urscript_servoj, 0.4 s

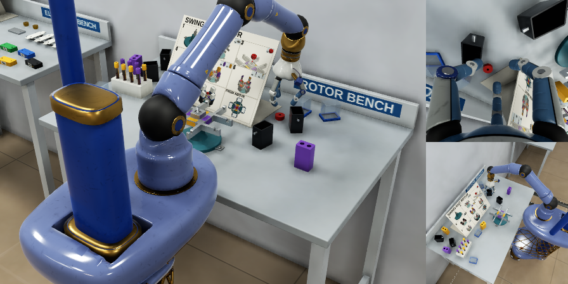R joints 4 49 -1 72 8 60 -119, 632 -20 114, -1 12 -99, -34 93 11, 52, tips 0 -37 147, 28 17 147, -28 16 146. Torso joints 594. Base. Camera -790 -745 943, 69 49 -53, 57 -82 -1
servoj([0.0745, 0.8551, -0.0156, 1.2517, 0.1451, 1.0547, -2.0762])
rq_move(161)
set_thumb([0.000, -0.037, 0.147])
set_index([0.028, 0.017, 0.147])
set_middle([-0.028, 0.016, 0.146])
set_torso([0.594])
set_base([0.000, 0.000, 0.0000])

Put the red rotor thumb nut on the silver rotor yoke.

servoj([0.0398, 1.0876, -0.0030, 0.9069, 0.1424, 1.1547, -2.0700])
rq_move(166)
set_thumb([0.000, -0.034, 0.147])
set_index([0.028, 0.017, 0.146])
set_middle([-0.028, 0.016, 0.147])
set_base([0.000, 0.000, 0.0005])
